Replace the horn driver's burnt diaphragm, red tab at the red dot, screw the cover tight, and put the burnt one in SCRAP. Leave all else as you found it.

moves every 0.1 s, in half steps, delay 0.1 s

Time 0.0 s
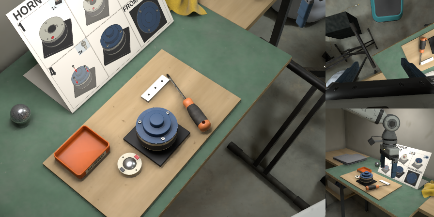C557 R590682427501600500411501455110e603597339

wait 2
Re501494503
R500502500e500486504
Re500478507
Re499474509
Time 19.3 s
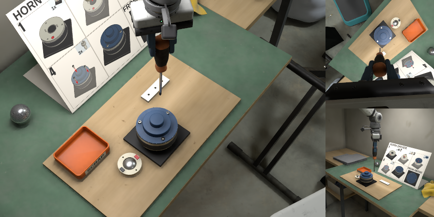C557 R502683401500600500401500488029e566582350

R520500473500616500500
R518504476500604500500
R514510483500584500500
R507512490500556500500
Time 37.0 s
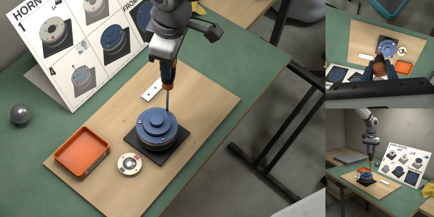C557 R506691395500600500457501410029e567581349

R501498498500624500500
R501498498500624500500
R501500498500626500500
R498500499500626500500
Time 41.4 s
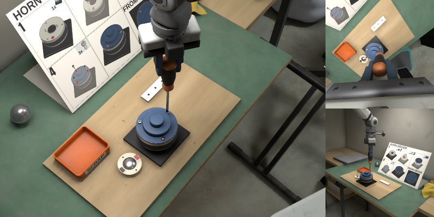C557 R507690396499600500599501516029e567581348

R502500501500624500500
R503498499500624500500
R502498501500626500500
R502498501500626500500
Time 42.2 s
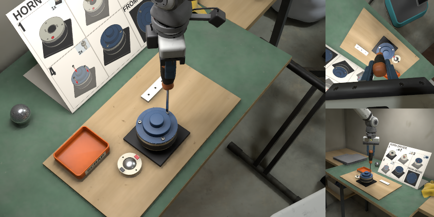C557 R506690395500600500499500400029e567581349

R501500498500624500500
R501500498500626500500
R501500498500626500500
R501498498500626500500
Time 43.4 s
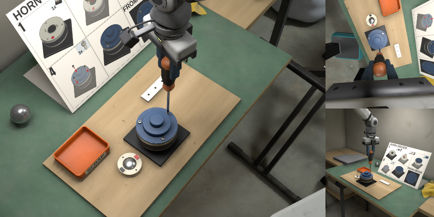C557 R505691396501600499446501584029e567581349

R500508500
R500508500500500500500
R501506498
hold
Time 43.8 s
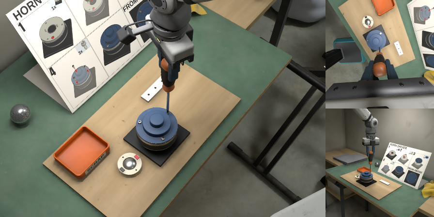C557 R505692396500600499452501588029e566581349

hold
hold
R500504500500452500500
R500504500500404500500
R502504501500376500500
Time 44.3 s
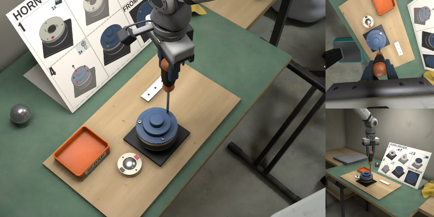C557 R505692396500600500444500583029e567581349

R502504501500372500500
R502504501500372500500
R501506503500372500500
R499506502500372500500
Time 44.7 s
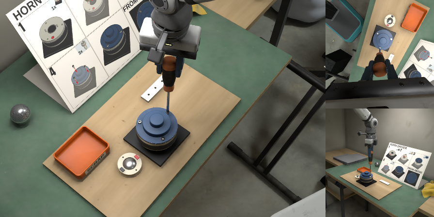C557 R505692395501600500401501511029e567581349

R499506502500372500500
R499506502500372500500
R497506501500372500500
R498506499500374500500
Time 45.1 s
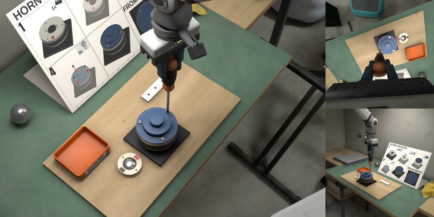C557 R506692395501600500427501431029e567581349

R498504499500374500500
R498506499499372502500
R499506502499372502500
R498506499499372502500
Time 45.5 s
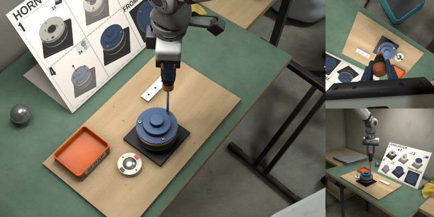C557 R507692395501600501505501400029e566581349

R498506499500372500500
R498506499500372500500
R498506499497372501500
R498506499497372501500
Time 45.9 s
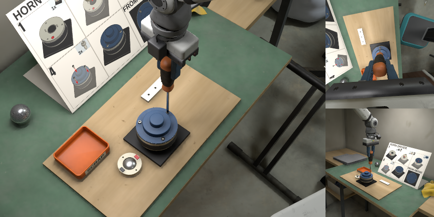C557 R507692395500600501580501440029e566581349

R498506499500372500500
R499506497500372500500
R499504497500380500500
R500498500497420501500
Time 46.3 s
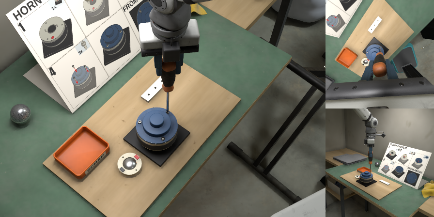C557 R507692396500600501598500522029e566581349

R500490500498472499500
R500488500500540500500
R498492499500592500500
R500498500500620500500
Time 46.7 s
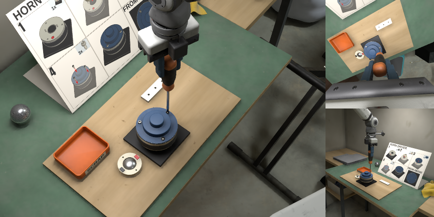C557 R506691396500600500590500545029e567581349

R501500503500626500500
R502498501500626500500
R500498500500626500500
R500498500500626500500
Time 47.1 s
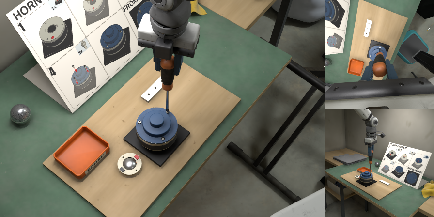C557 R507690396500600500593501462029e567581349

R500500500500626500500
R503500499500624500500
R503500499500624500500
R501498498500626500500
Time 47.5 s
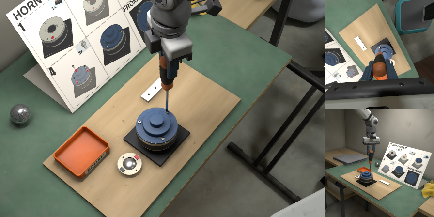C557 R507690395500600501531501405029e567581349

R501498498500626500500
R501498498500626500500
R501500498500626500500
R501500498500626500500
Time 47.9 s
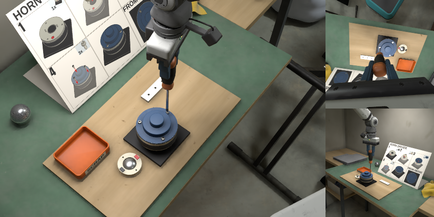C557 R506690395500600501448501415029e567580348

R501500498500626500500
R501498498500626500500
R500498500500626500500
R500500500500626500500
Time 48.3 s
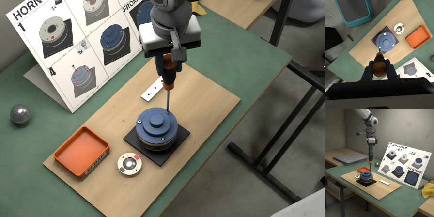C557 R505690395501600500401501485029e567580348

R500502500500626500500
R498502499500626500500
R498502499502616501500
R498502499502576501500
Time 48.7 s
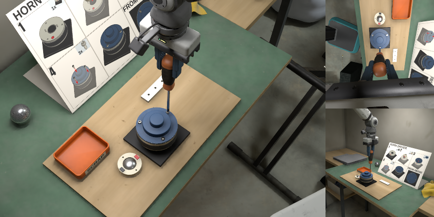C557 R505691396501600499418501558029e567581349

R501504498500532500500
R500508500
R500510500
R500508500500500500500
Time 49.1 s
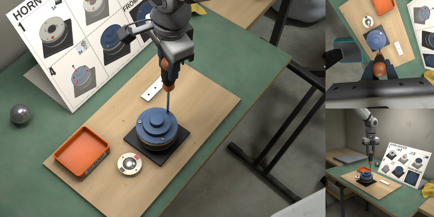C557 R505692396500600500451501587029e567581349

hold
hold
R500506500499452502500
R503504499500404500500
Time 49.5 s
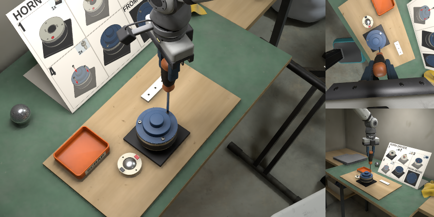C557 R505692396501600500452501588029e566581349

R503504499500376500500
R500504500500372500500
R499504502500372500500
R499504502500372500500
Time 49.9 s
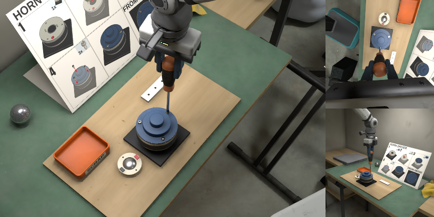C557 R505692395501600500405500533029e567581349

R500506500500372500500
R500506500500372500500
R500506500500372500500
R499506502500372500500
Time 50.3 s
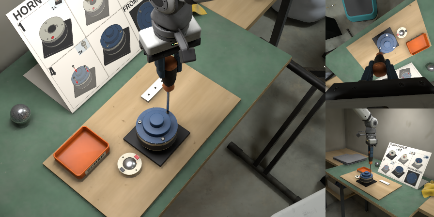C557 R506692395501600501409501458029e567581349

R499506502500372500500
R497506501500374500500
R497506501500374500500
R496506500500372500500
